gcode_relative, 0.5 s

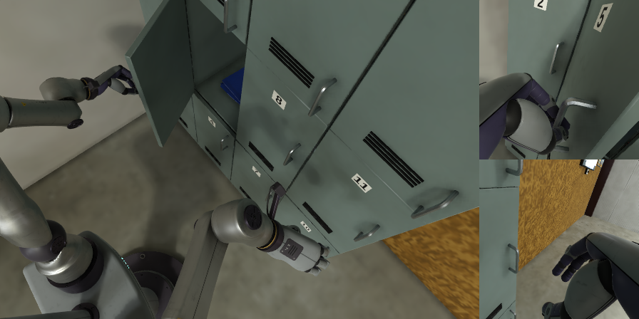R 560 -196 1144, 40 1 -92, 28 -96 11, 42, tips 17 22 137, 25 81 138, 6 81 138, -15 82 134. L 468 482 995, 59 -48 -64, -63 -78 0, 0, tips 16 -46 135, 23 -55 137, 5 -59 138, -12 -57 133. Camera 325 -173 1931, 27 27 -92, 82 -58 6

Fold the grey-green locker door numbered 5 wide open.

T1 G91 G1 X22.5 Y-8.0 Z5.9 A-5.9 B0.5 C10.5 S42.7
T2 G91 G1 X-20.5 Y79.0 Z0.9 A1.6 B2.0 C-2.6 S0.0
T2 M100 (index) 0.0 1.0 -0.5
T2 M100 (middle) 0.0 0.9 0.1
